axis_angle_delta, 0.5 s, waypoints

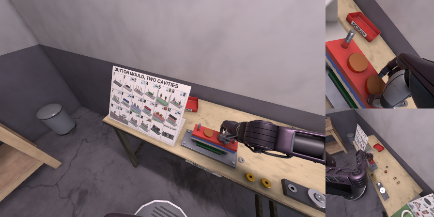R 461 -82 120, 0 0 -100, 96 29 0, 22, tips 12 15 104, 13 62 105, 5 38 53, -9 36 47, -18 35 42. Base. Camera 124 32 558, 63 30 -72, 43 -90 0

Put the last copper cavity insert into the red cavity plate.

position: 0.0 0.0 -0.1; rotation: 0.44 0.82 -0.37 0.2; gripper: 3.7; thumb: 0.0 -0.9 0.0; index: 0.0 1.2 0.0; middle: 0.0 0.0 0.5; ring: 0.1 -0.3 0.3; little: 0.0 -0.2 0.4
base: 0.0 0.0 0.0
